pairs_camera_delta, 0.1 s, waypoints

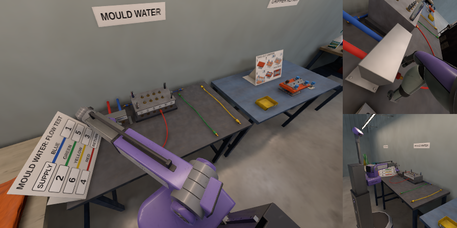R -419 99 906, -16 65 74, 92 -17 34, 82, tips 15 -1 122, 24 96 121, 6 97 123, -9 31 78, -19 32 71. Base. Camera 808, 0 -67 -75

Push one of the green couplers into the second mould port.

position x=+1 y=-1 z=-2 rotation rx=+0.1 ry=-0.1 rz=+0.0 grip=-24 thumb thumb_x=+0 thumb_y=+14 thumb_z=+0 index index_x=+0 index_y=-11 index_z=+2 middle middle_x=+0 middle_y=-14 middle_z=+0 ring ring_x=+0 ring_y=+0 ring_z=+0 little little_x=+1 little_y=+0 little_z=+0
